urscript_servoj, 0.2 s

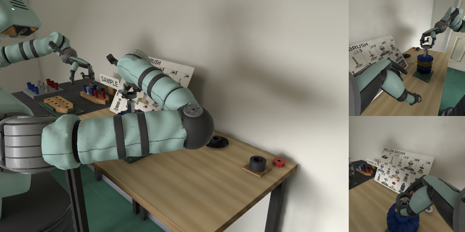R joints 91 58 -53 122 88 -70 113, 492 10 225, -11 63 -77, 99 17 0, 25, tips 12 12 104, 12 60 105, 6 38 52. L joints 39 93 -9 111 156 -75 28, 443 251 222, -36 -53 -77, -83 55 0, 41, tips 12 -2 104, 12 -76 106, 5 -37 62. Torso joints 156. Base. Camera -31 -766 537, 63 67 -39, 73 -68 0
servoj([1.5795, 1.0193, -0.9177, 2.1292, 1.5327, -1.2294, 1.9695]) # right
rq_move(177) # right
set_thumb([0.012, 0.012, 0.104]) # right
set_index([0.012, 0.060, 0.105]) # right
set_middle([0.006, 0.038, 0.052]) # right
servoj([0.6812, 1.6217, -0.1595, 1.9303, 2.7182, -1.3046, 0.4903]) # left
rq_move(124) # left
set_thumb([0.012, -0.002, 0.104]) # left
set_index([0.012, -0.076, 0.106]) # left
set_middle([0.005, -0.037, 0.062]) # left
set_torso([0.156])
set_base([0.000, 0.000, 0.0000])

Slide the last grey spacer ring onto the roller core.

servoj([1.5658, 1.0175, -0.9212, 2.1339, 1.5143, -1.2232, 1.9708]) # right
rq_move(226) # right
set_thumb([0.013, 0.029, 0.101]) # right
set_index([0.015, 0.044, 0.101]) # right
set_thumb([0.012, -0.003, 0.104]) # left
set_base([0.000, 0.000, 0.0002])
